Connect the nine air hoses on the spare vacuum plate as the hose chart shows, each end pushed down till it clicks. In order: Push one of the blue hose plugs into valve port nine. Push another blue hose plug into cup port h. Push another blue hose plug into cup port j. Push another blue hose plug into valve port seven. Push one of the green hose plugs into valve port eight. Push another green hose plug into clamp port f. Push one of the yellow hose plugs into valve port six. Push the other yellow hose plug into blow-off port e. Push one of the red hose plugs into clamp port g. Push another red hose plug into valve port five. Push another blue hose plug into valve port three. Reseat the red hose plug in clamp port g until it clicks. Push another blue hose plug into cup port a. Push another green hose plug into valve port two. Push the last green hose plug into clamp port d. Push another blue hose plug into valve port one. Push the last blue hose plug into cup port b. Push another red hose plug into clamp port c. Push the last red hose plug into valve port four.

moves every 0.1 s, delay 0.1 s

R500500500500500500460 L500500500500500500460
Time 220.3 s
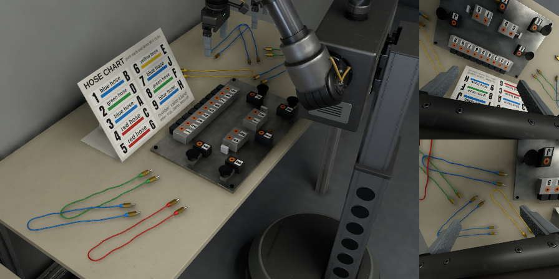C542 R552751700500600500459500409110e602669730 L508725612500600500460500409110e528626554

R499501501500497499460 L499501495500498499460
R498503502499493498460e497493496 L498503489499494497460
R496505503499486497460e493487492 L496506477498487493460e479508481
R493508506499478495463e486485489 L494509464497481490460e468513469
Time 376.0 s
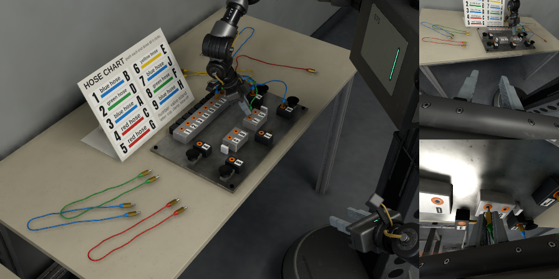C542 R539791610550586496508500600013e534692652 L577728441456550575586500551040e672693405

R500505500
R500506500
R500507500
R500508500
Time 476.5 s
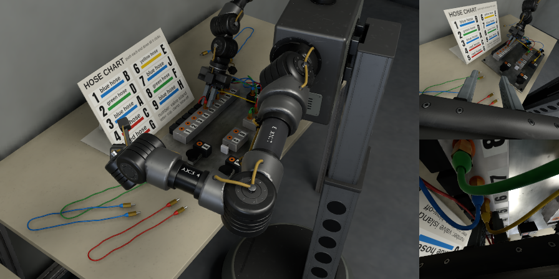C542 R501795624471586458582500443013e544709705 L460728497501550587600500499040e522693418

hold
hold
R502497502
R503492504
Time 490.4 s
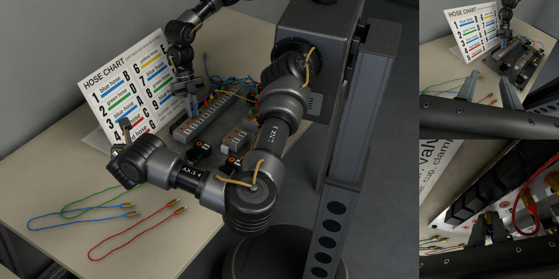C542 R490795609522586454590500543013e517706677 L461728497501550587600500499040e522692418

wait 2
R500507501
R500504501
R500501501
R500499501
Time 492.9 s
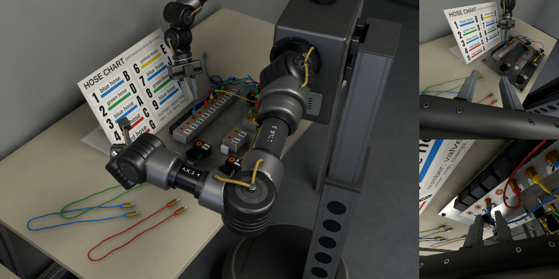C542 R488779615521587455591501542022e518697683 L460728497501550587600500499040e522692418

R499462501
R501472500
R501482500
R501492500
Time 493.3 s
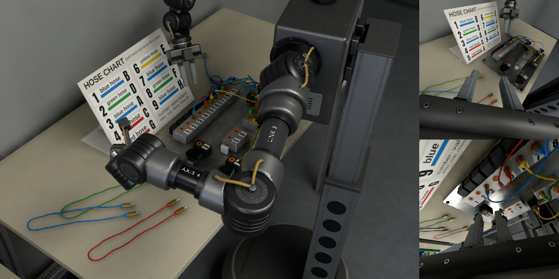C542 R488766615521587455591500543022e519688685 L460728497501550587600500499040e522692418

hold
hold
hold
R507500501500497500500
R517500502500494500500
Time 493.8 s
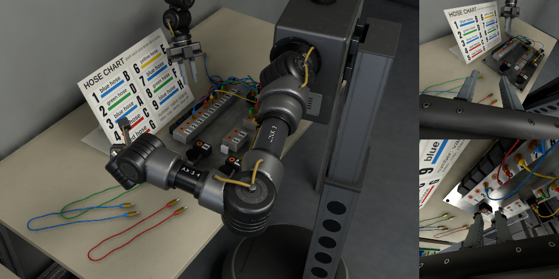C542 R488764615521587455590500543022e519687686 L460728497501550587600500499040e522692418

R532501504500489500500e507494509
R545501506500485500500e508495513
R557501507500480499500e510496512
R564501508500478499500
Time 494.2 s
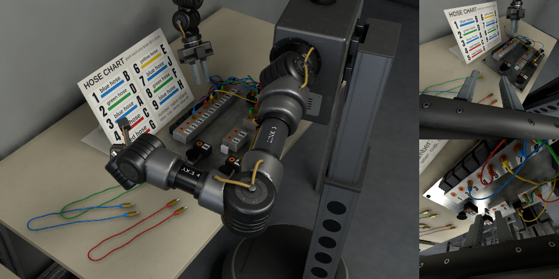C542 R501765617528587459582500557022e521685689 L460728497501550587600500499040e522693418

R567501508500476499500
R565503509500477500500
R559508508500478500500
R549516506500482499500
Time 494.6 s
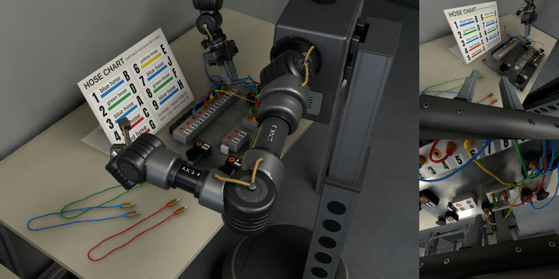C542 R527765620539587470561500579022e525685693 L460728497501550587600500499040e522692418

R535525505500487499500
R521531503500492499500e499522496
R510529502e499519496
R504523501
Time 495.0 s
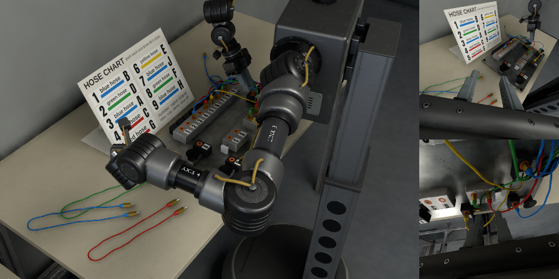C542 R540776621544586476547500588022e525692693 L460728497501550587600500499040e522692418

R501512500
hold
hold
hold
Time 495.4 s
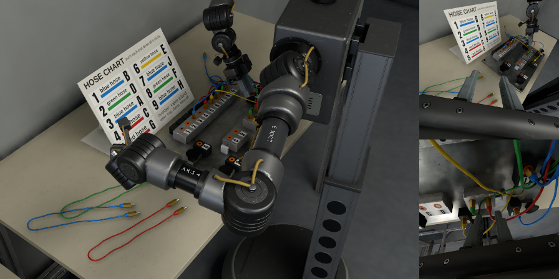C542 R540780622545586477547500588022e525697692 L460728497501550587600500499040e522692418

R500503500
R500507500
R502512499
R504516498
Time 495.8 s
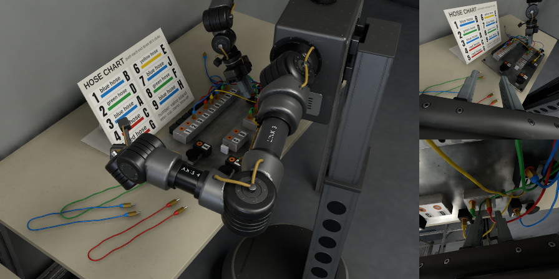C542 R540782622545586477547500588022e525697692 L460728497501550587600500499040e522692418

R507519497
R508520496500500501500
R509519496
R509517496
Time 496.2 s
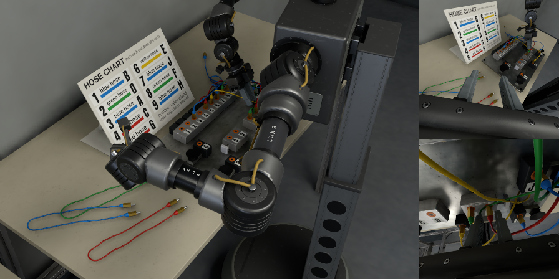C542 R543789620544587477547500588022e526703690 L460728497501550587600500499040e522692418

R507513496
R504509497
R502505499
R501502500
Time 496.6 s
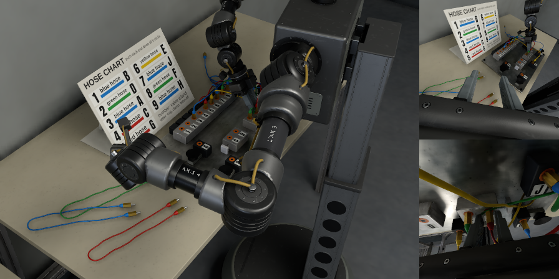C542 R545794619544587477547500588022e526708689 L460728497501550587600500499040e522692418

hold
R500500500500500500478
hold
hold
hold
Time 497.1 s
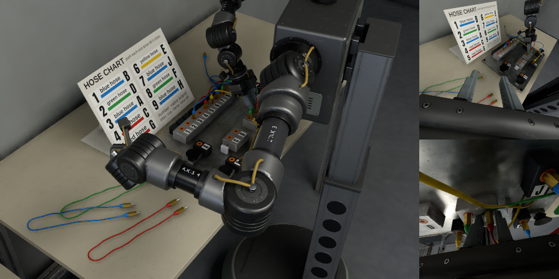C542 R545794619544587477547500588016e527709689 L460728497501550587600500499040e522692418

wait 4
R500498500
R500496500
R500494500
R500493500
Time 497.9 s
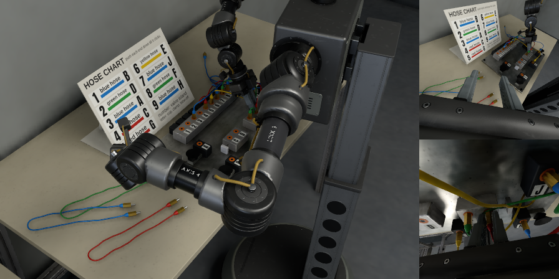C542 R545794619544587477547500588013e526709689 L460728497501550587600500499040e522692418

R500493500
R500493500
R500495500
R501495500
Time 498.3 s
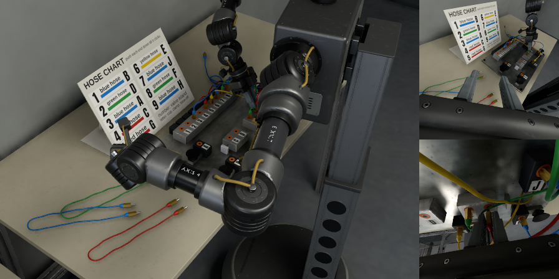C542 R545791619544587477547500588013e526707690 L460728497501550587600500499040e522692418

R502491500
R503486500
R503479499
R504473498e496481502
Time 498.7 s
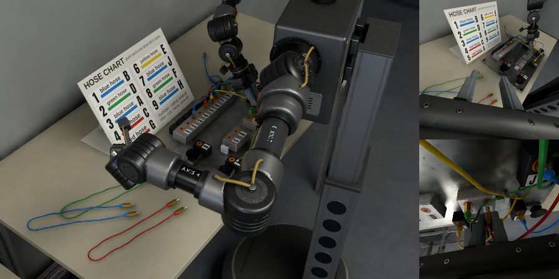C542 R546787619544587477547500588013e526705690 L460728497501550587600500499040e522692418

R504475498e496480502
R503481499
R501490500
R501496500
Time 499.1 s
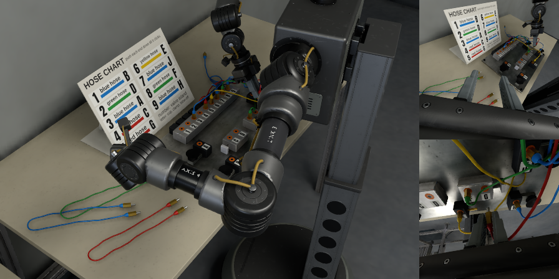C542 R547778618544587477547500588013e525698691 L460728497501550587600500499040e522693418

hold
hold
R500504500
R501510500
R502516500
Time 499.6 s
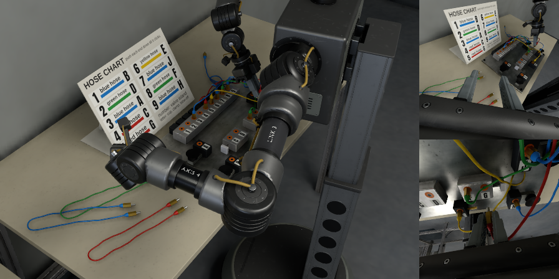C542 R547778618544587477547500588013e525697691 L460728497501550587600500499040e522693418

R503520500
R502522500
R501521500
R500518500
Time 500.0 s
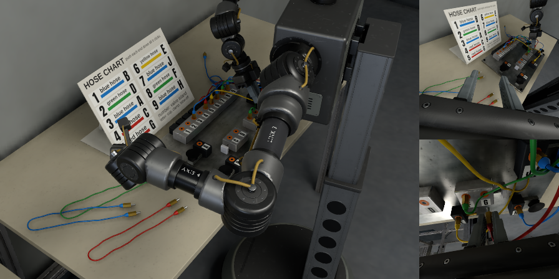C542 R548784618544587477547500588013e526703690 L460728497501550587600500499040e522693418

R500514500
R497508501
R494503502
R491500503
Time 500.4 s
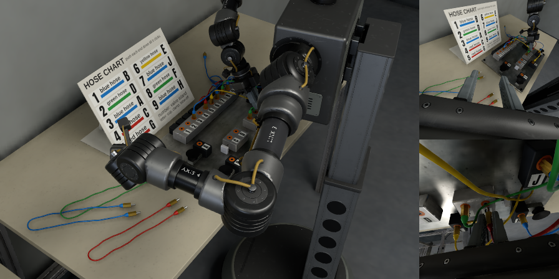C542 R548791618544587477547500588013e526708690 L460728497501550587600500499040e522693418

R489499504
R489499505
R489500505
R489500505
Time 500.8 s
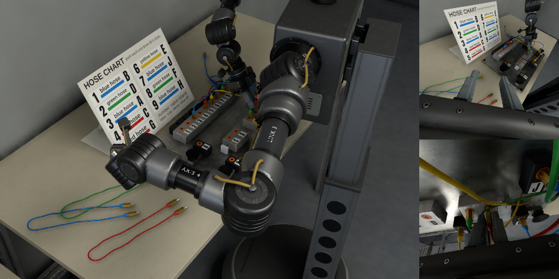C542 R544791619544587477547500588013e526706690 L460728497501550587600500499040e522693418

R489500505
R490500505
R493500504
R499500501
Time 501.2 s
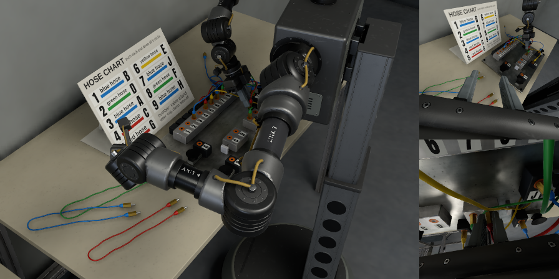C542 R539791621544587477547500588013e526705690 L460728497501550587600500499040e522693418

R506500497
R512500495
R514499494
R513499494
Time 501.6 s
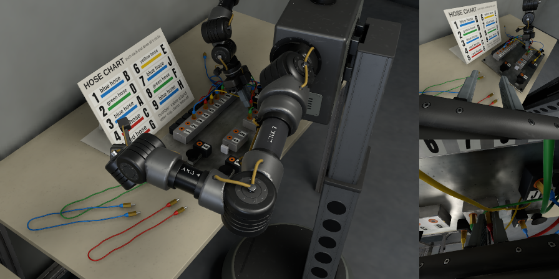C542 R541791621544587477547500588013e526706690 L460728497501550587600500499040e522693418

R511499495e499500499
R507499497
hold
hold
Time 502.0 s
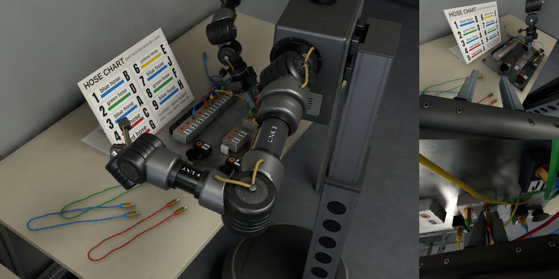C542 R545791619544587477547500588013e526706690 L460728497501550587600500499040e522693418

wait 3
R496501502
R492501503
R488501505
R487501506
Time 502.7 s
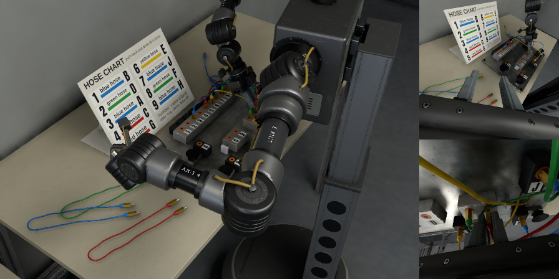C542 R544791619544587477547500588013e526706690 L460728497501550587600500499040e522693418

R487503506
R488505506
R488505506
R488503506
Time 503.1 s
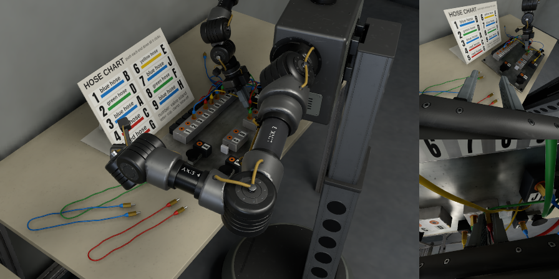C542 R539792622544587477547500588013e526705690 L460728497501550587600500499040e522693418

R487501506
R488501505
R493500503
R498499501
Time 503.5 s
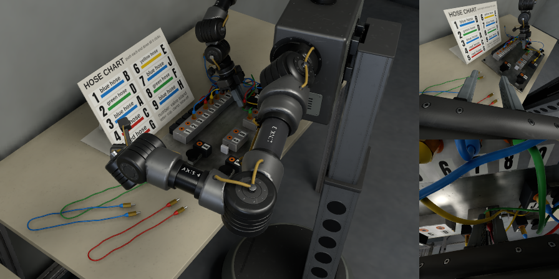C542 R534793624544587477547500588013e525704689 L460728497501550587600500499040e522693418

R500493500
R500486500
R500477500
R501472500
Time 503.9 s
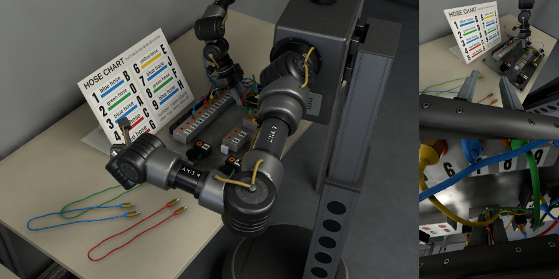C542 R533790624544587477547500588013e525702690 L460728497501550587600500499040e522693418

R505473498
R511479495
R520488491
R525494489e500500500
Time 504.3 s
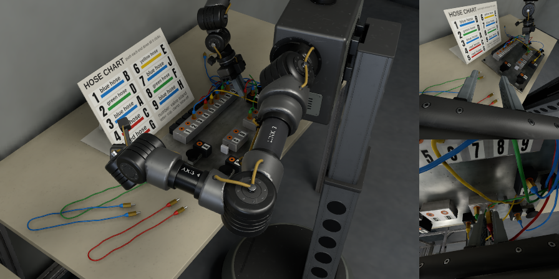C542 R535781623544587477547500588013e525696692 L460728497501550587600500499040e522693418

R524498490
R519499492
R511500495
R505500498
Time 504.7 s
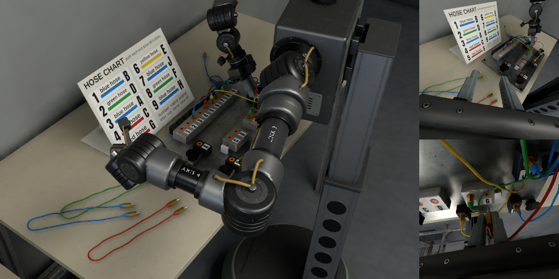C542 R544779619544587477547500588013e525697692 L460728497501550587600500499040e522692418

hold
R500500500
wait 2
R502508499
R504516498
